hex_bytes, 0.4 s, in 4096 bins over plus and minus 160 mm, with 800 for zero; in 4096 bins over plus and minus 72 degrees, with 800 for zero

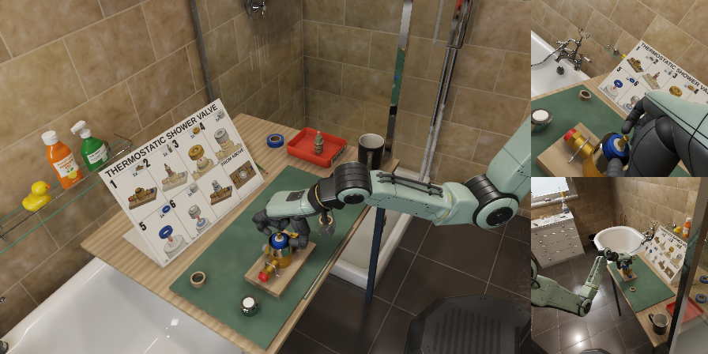R -31 765 655, -18 98 1, -90 -17 41, 28, tips 22 23 128, 22 87 131, 8 52 89, -13 48 79. Camera 1691, -6 65 76, 100 9 0

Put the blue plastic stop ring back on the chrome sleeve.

8198316D1800800800C487FD820807800800800800800800800800800
